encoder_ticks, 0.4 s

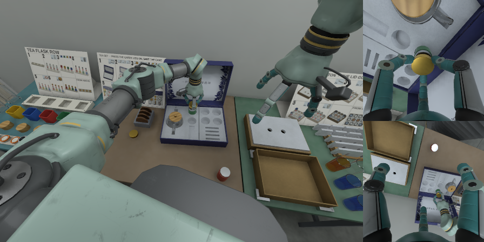R joints 107 29 -83 106 -115 125 126, 441 -106 411, 0 0 -100, 0 100 0, 142, tips 0 -82 147, 71 41 147, -71 41 147. L joints 76 16 -86 47 -129 96 83, 645 179 108, 1 0 -100, 14 99 0, 42, tips 0 27 146, 26 -15 146, -25 -15 146. Torso joints 463. Base. Head 22 52. Camera 97 28 691, 56 23 -80, 37 -93 0
3267,2379,1107,3255,739,3471,3480,142,0,-82,147,71,41,147,-71,41,147,2908,2235,1067,2578,577,3136,2998,42,0,27,146,26,-15,146,-25,-15,146,463,0,0,2048,2296,2644

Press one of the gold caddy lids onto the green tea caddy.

3267,2379,1107,3255,739,3471,3480,142,0,-82,147,71,41,147,-71,41,147,2899,2232,1068,2568,577,3126,2996,27,0,11,140,3,-3,136,-4,-2,136,463,0,0,2048,2297,2644
